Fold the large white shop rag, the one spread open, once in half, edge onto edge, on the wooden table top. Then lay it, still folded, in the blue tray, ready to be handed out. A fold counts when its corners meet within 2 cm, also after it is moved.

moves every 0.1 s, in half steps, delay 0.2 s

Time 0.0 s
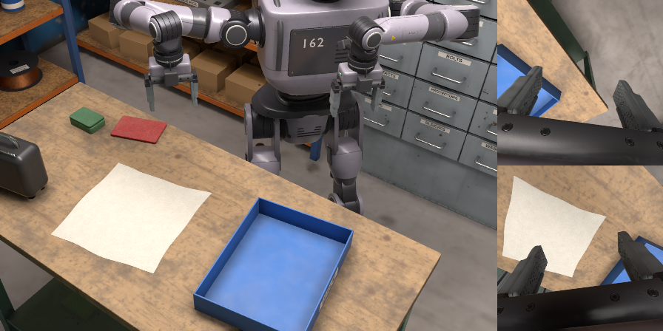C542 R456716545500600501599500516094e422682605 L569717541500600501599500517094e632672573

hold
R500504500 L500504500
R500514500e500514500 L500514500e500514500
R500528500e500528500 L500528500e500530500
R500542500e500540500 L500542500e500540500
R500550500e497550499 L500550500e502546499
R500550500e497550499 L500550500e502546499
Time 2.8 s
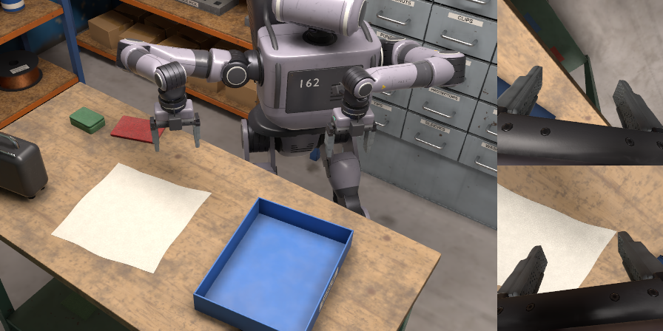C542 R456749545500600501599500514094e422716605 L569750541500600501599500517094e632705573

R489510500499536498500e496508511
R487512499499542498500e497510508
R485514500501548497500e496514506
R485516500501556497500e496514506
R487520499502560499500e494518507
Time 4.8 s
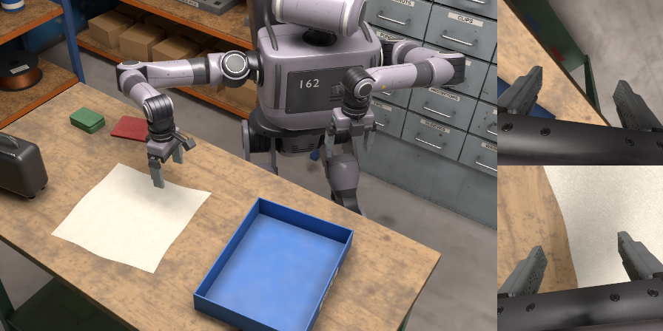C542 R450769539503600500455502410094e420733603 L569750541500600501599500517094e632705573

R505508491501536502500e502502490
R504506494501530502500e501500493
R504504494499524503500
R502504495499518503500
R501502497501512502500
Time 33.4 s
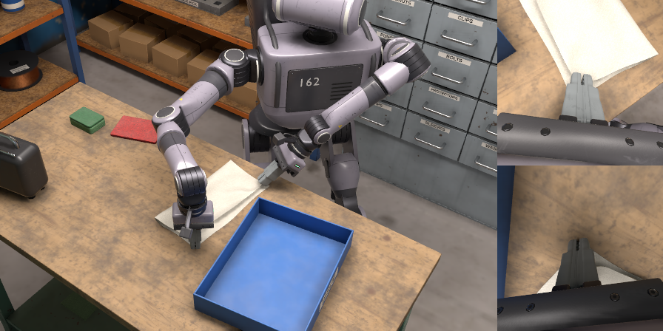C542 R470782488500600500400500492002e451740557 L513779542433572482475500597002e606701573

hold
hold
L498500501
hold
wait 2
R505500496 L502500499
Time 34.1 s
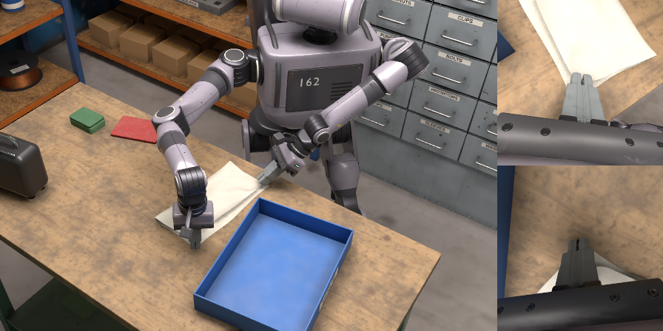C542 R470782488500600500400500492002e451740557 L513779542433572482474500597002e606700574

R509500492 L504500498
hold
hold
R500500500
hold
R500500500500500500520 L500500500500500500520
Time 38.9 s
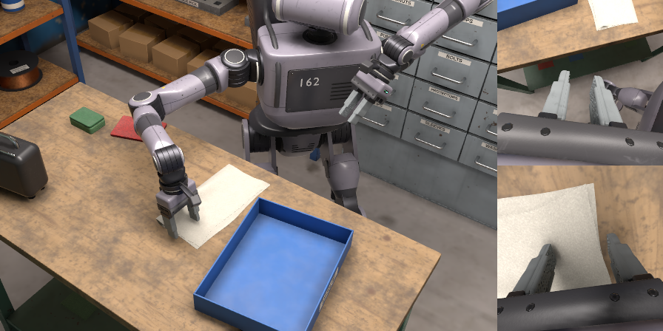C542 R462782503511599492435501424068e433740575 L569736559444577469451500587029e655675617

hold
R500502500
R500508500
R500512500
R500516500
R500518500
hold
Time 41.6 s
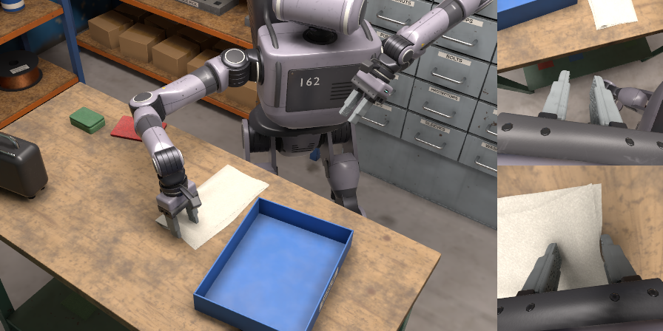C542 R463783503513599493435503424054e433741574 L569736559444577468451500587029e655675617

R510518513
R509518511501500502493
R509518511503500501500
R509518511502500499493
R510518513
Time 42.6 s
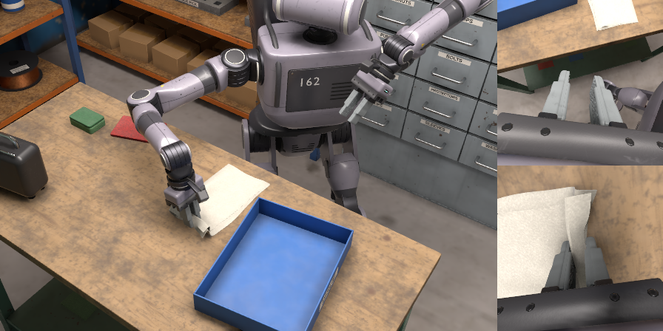C542 R467783509513599494435504424018e431741577 L569736559444577468451500587029e655675617

hold
R501518502502500499495
hold
hold
R502514504
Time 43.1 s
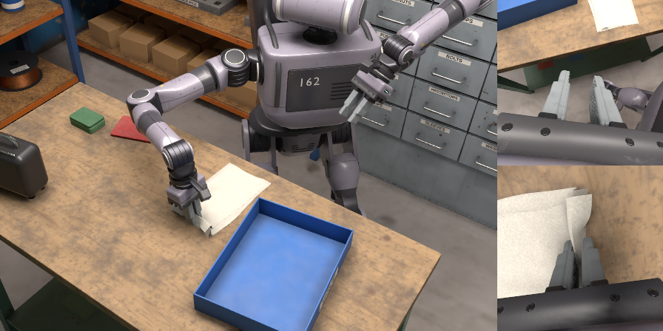C542 R468783510513599494435504424012e431741578 L569736559444577468451500587029e655675617

R502510504503500501496
R502506504503500501492
R502496504500500500497
R504486505
R504476505500500500500
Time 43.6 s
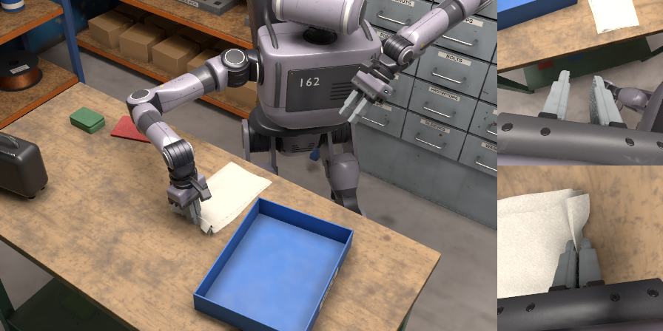C542 R468783510513599495435505424007e431741578 L569736559444577469451500587029e655675617

R504472505500500500497
R504474505
R503478503
R501486502
hold
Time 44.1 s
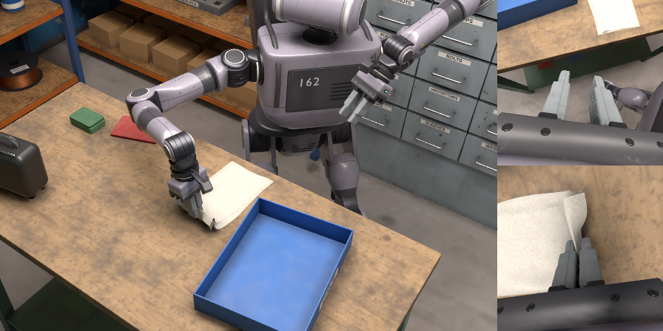C542 R469777512513599494435504424008e431740578 L569735559444577469451500587029e655675617

R500500500
hold
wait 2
R508484508
R516466517498498501500
R523450527
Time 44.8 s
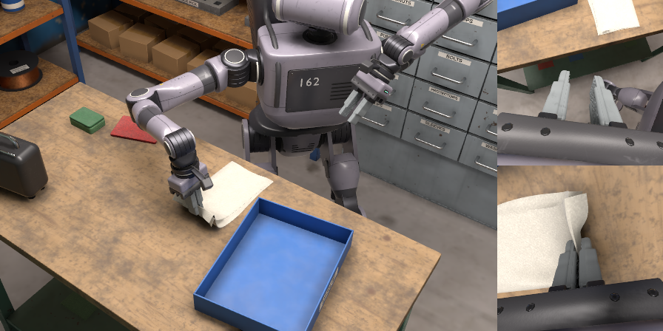C542 R470775512513599495435505424007e431739577 L569736559444577469451500587029e655675617

R525442533499498503500
R531432537497498503500
R534424540
R537422541498498501500e509470490
R537422541498496501500e508458492
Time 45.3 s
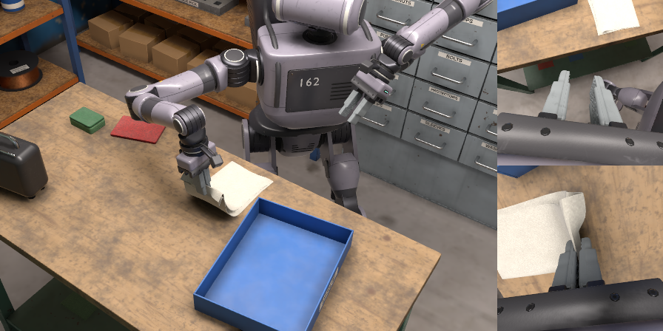C542 R476761519512599493436502423007e431736577 L569736559444577469451500587029e655675617

R538422543e508448494
R536422543500496500500e513440494
R536420543500496500500e514440496
R536422543500496500500e515438500
R538422543500496500500e519432503
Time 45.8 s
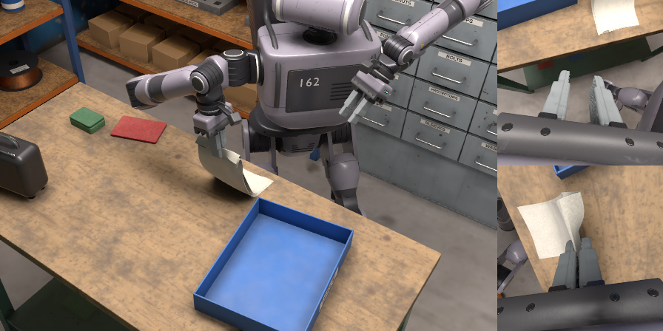C542 R486740530511599491439500421007e433724575 L569736559444577469451500587029e655675617

R539422540500496500500e521428508
R545424533500494500500e530428504
R553430523500494500500e539430501
R567444500500494500500e552428495
R579456477500492500500e563426495
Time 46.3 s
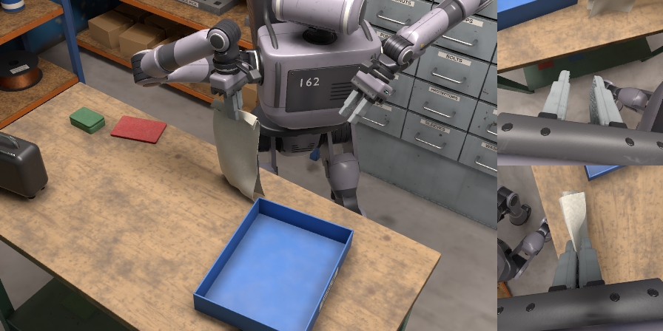C542 R496719541511599492442500419007e439706576 L569736559444577469451500587029e655675617

R584462468500492500500e572428495
R584464466499492498500e577444487
R582472463497492499500
R582486458497492499500
R577508452500492500500
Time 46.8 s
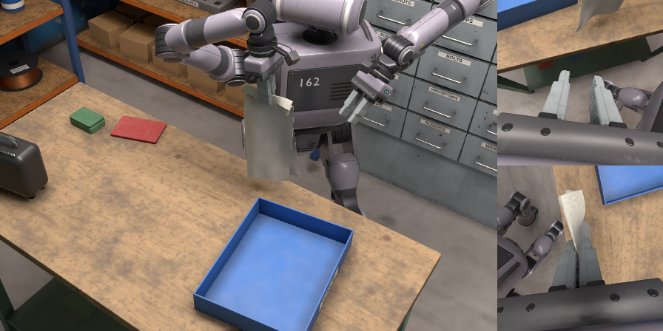C542 R517706537511599493447500415007e457687574 L569736559444577469451500587029e655675617

R570530444500492500500
R565540439499492498500
R558540438497492499500
R533542434
R503544427
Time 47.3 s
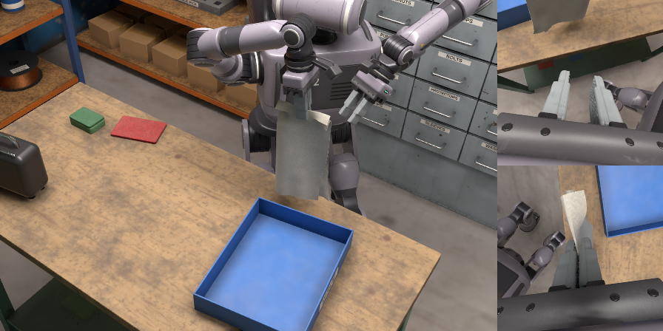C542 R537709523512599494453501412007e477686564 L569736559444577469451500587029e655675617

R475546421500498500500
R464546422498498501500
R461548423493500503500
R461552425489500505500
R461554425487500506500
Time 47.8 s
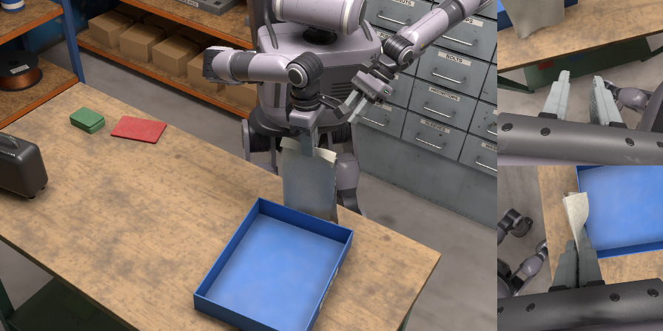C542 R537721503512599494456500410007e485694557 L569736559444577469451500587029e655675617

R463556424486500508500
R464558426484500509500
R465560428482500510500
R464560431480500509500
R466562432478500509500
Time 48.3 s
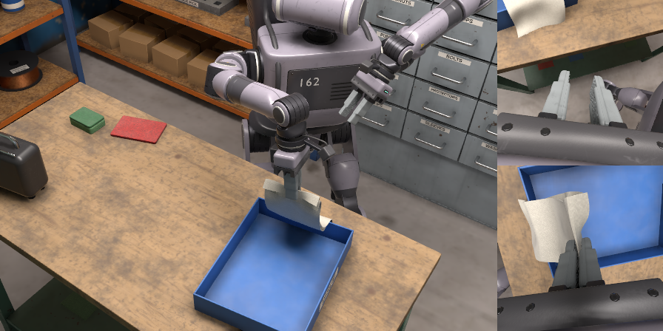C542 R527737483506598483456487411007e487702552 L569736559444577469451500587029e655675617

R469560437481500510500
R472554445482500510500
R477546451482500508500
R477540457483500507500
R481538460485500506500
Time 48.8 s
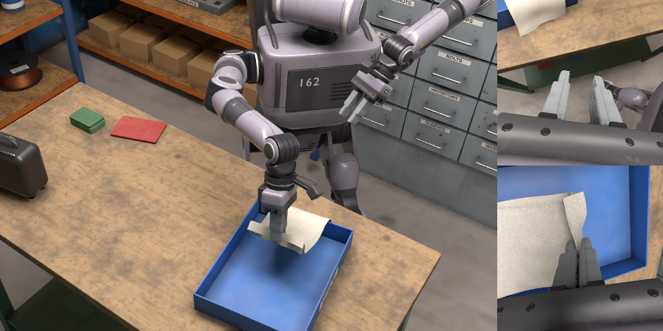C542 R519753466498594466458468415007e487711548 L569736559444577469451500587029e655675617

R481538460484500509500
R482540462484500509500
R482538462485500506500
R479536461487500506500
R482536462489500505500
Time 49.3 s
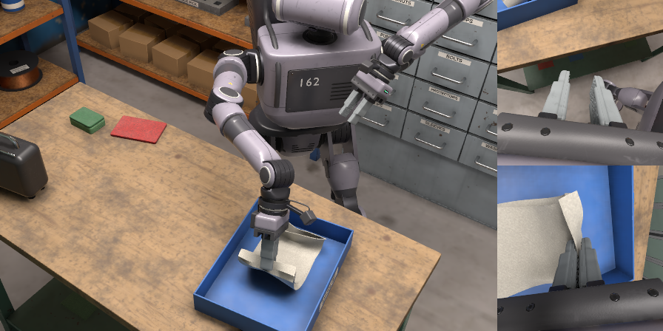C542 R513764455492588453461453421007e487718546 L569736559444577469451500587029e655675617

R487532469491500504500
R488524477493500503500
R492512486
hold
R502498499498500501500
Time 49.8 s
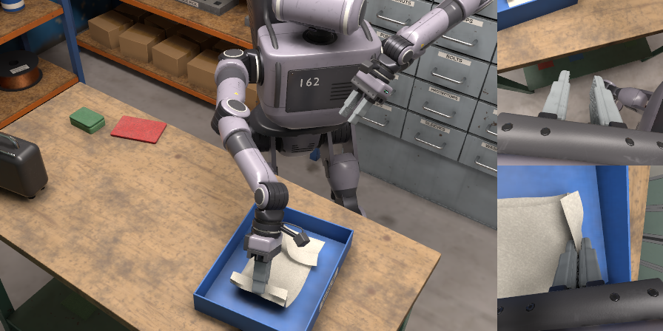C542 R509773446488583445463445425007e492725545 L569736559444577469451500587029e655675617

hold
hold
hold
hold
R504484509504500498500
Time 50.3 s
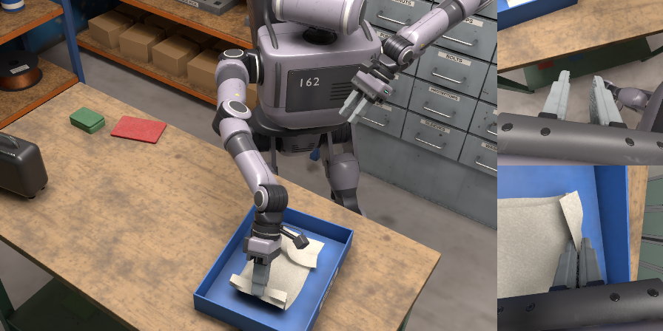C542 R508773445488582444463444426007e492726545 L569736559444577469451500587029e655675617

R508466518506500498500
R514450529509502496500
R518442536513502494500
R523434544516500491500
R525430553521500489500
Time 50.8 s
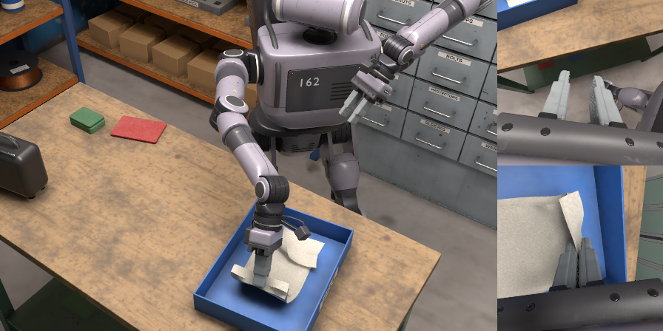C542 R510767449489585448462448424007e490721545 L569736559444577469451500587029e655675617

R529428557523500488500
R531428558523500488500
R530430561519500490500
R530432561518500492500
R530432561518500492500
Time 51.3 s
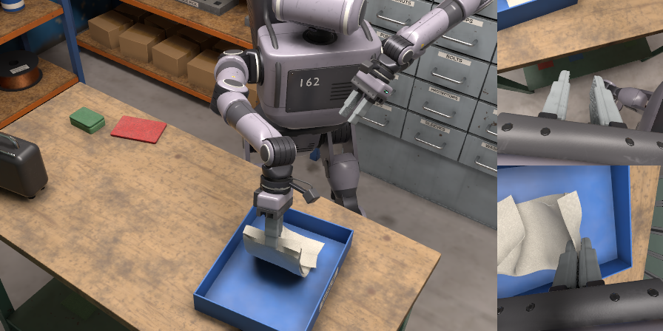C542 R517748463498593464458467416007e491711548 L569736559444577469451500587029e655675617

R532432560516500491500
R529438557513500490500
R525442554513498490500
R527446552512498488500
R526448550512500488500
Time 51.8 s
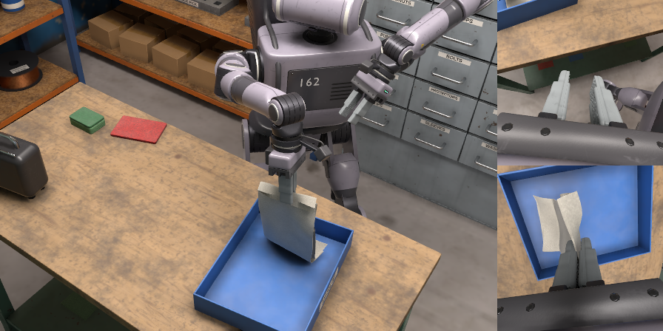C542 R525729479505597478456483412006e493701552 L569736559444577469451500587029e655675617

R521454543510500493500
R518462536508500499500
R515470526505500502500
R510476519504500505500
R505488511
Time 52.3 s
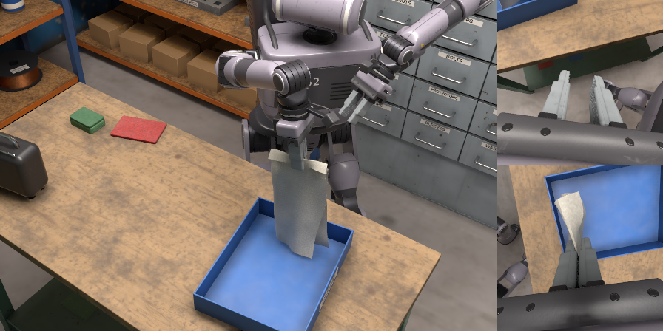C542 R531716491512598487455494411006e495695555 L569736559444577469451500587029e655675617

hold
R497500499
hold
hold
hold
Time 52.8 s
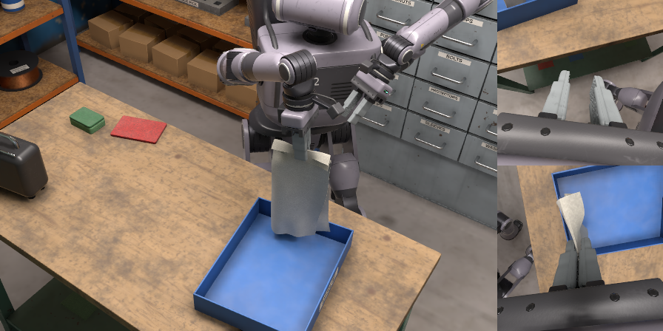C542 R532713494510599489455495411006e500694557 L568736559444577469451500587029e655675617

hold
hold
hold
hold
hold
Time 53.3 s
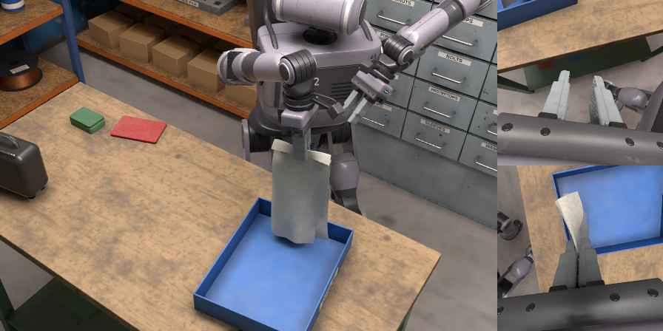C542 R533713494510599489455495411006e500694557 L569736559444577469451500587029e655675617

hold
hold
hold
hold
hold
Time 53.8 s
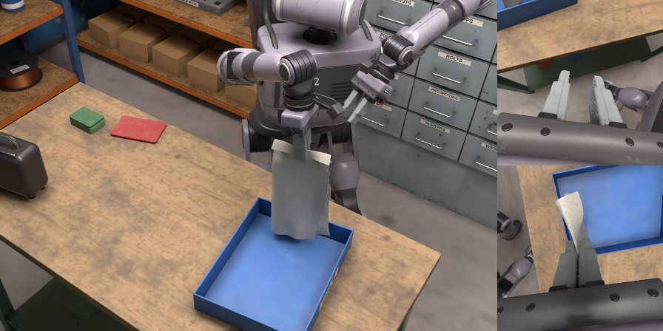C542 R533713494510599489455495411006e500694557 L569736559444577469451500587029e655675617

hold
hold
hold
hold
hold
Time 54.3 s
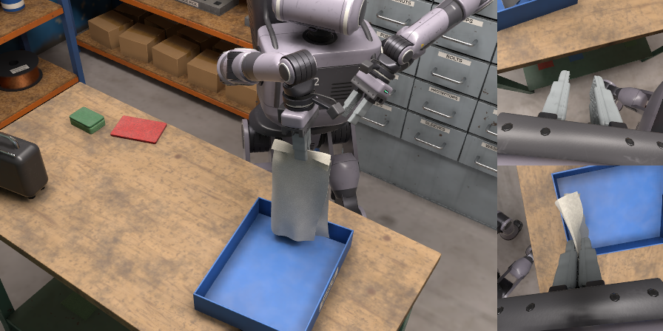C542 R533713494510599489455495411006e500694557 L569736559444577469451500587029e655675617

hold
hold
hold
hold
hold
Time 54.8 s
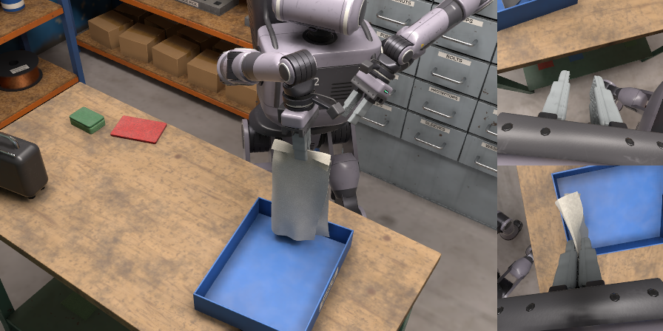C542 R533713494510599489455495411006e500694557 L569736559444577469451500587029e655675617

R515506511504500498500
R530512520507500497500
R534516523507500497500
R530518520506500498500
R522520510504500498500
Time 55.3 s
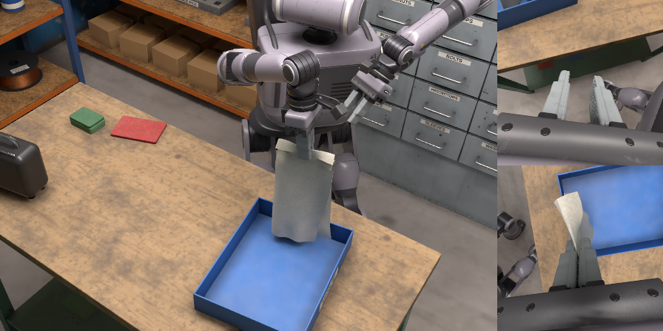C542 R536714496511599491455497411006e499694556 L569736559444577469451500587029e655675617

R511522500
R495520483498500501500
R480516469494500502500
R475516461493500503500
R470520456492500501500
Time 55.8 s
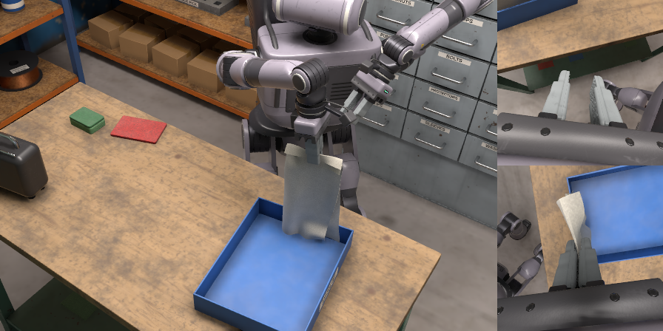C542 R540719497512599493455499411006e497696555 L569736559444577469451500587029e655675617

R464530450489500500500
R459538446487500499500
R459546444487500501500
R460552443487500506500
R462558442485500511500
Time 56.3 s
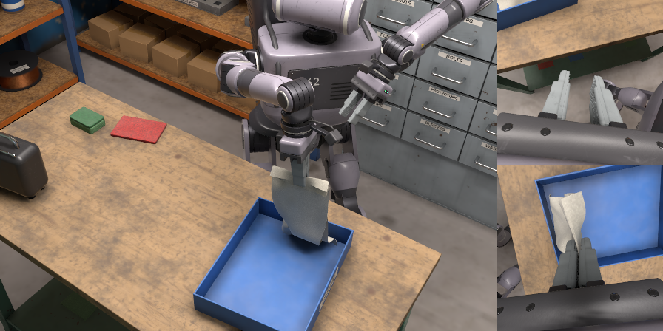C542 R531726484511598484456491411006e495700552 L569736559444577469451500587029e655675617

R462560442484502513500
R462564442484502513500
R465564443484500513500
R466566445483500512500
R468564446482500510500
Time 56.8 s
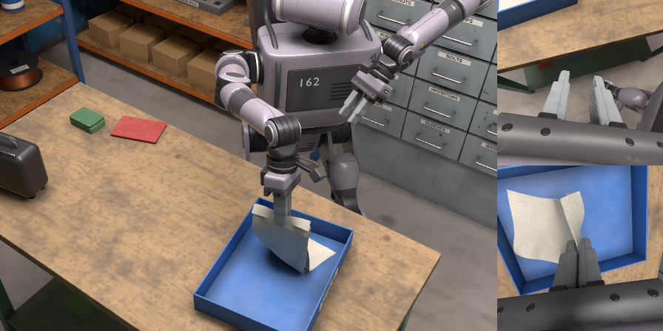C542 R521742469502596472457475413006e492708549 L569736559444577469451500587029e655675617

R471560452483500507500
R473554457483500507500
R477550462483500507500
R480548463482500508500
R481544467484500509500
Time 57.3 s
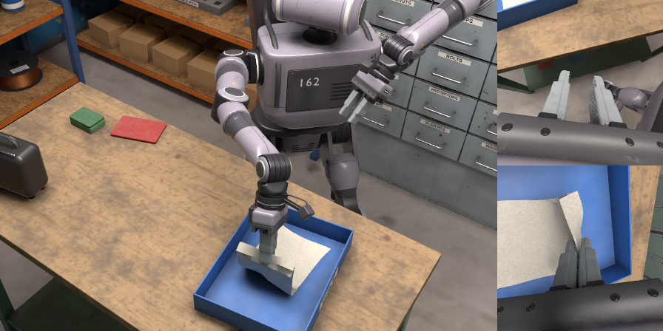C542 R512759455494590458460459418006e490718546 L569736559444577469451500587029e655675617

R483542470488500507500
R487536475489500505500
R491528480491500504500
R495516489
hold
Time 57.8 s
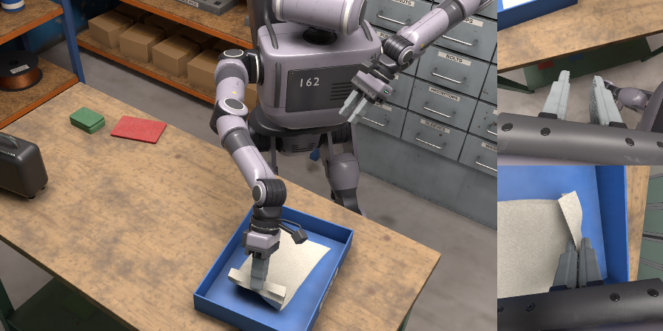C542 R508771447489584446463446424006e490725545 L569736559444577469451500587029e655675617

hold
R500498500
hold
hold
R503490503493500503500e482476503 L509500501
R506482508485500506500e463462505 L519500503
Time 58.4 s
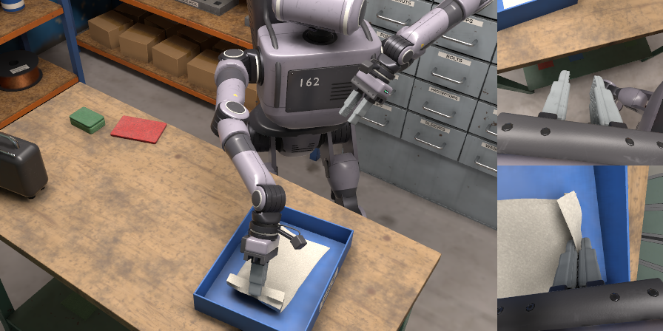C542 R507773446488582445463445425006e491726544 L569736559444577469451500587029e655675617

R507476517482502510500 L528500505
R510472519479502511500 L531500506
R512470519477500512500 L535500505
R514466522476500510500e472468512 L537500506e540528511
R520454531474500511500e471470514 L542500506e544534512
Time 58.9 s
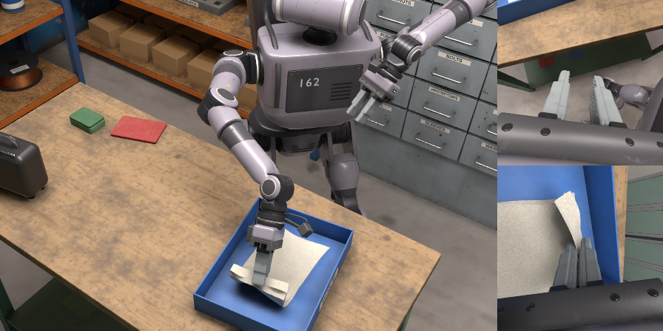C542 R509768449481572433468431435006e483718547 L575736560444577469451500587029e660677620

R524442542473500514500 L544500507e546538515
R528434551471500514500e483464516 L549500507e548546516
R532430554471500514500e487472514 L550500509e548550516
R533428556473502514500 L547500508e542550517
R532430560475502513500 L542500506e533542516
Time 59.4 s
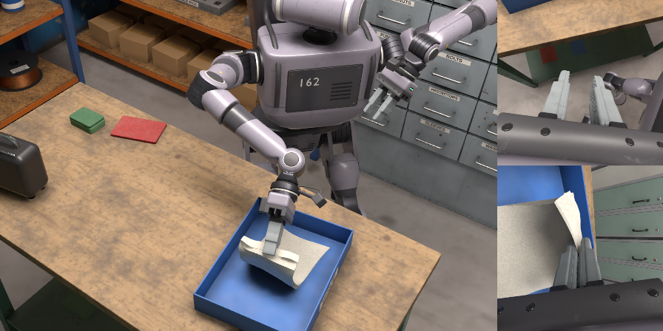C542 R514755458475553419476416452006e477708551 L585736562444577469451500587029e672687624

R533432562475500513500 L537498506e528538514
R533432562477500512500 L535498505e524538511
R532436560479500511500 L530500504e520532511
R531440558481502510500 L526500504
R528446555484502509500 L519500503
